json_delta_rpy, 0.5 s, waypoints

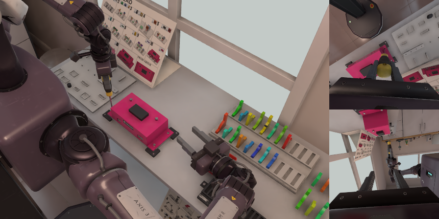R 374 -269 237, 14 99 -6, -99 14 4, 50. L 375 116 194, 0 0 -100, 57 82 0, 31. Base. Camera -76 -599 1038, 46 44 -77, 69 -73 0

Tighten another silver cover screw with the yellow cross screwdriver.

{"right": {"position": {"x": 0.2, "y": -0.2, "z": -0.2}}, "left": {"position": {"x": -2.2, "y": 0.7, "z": -5.6}, "rotation": {"roll": 0.3, "pitch": 0.5, "yaw": -41.3}, "grip": 0.00}}
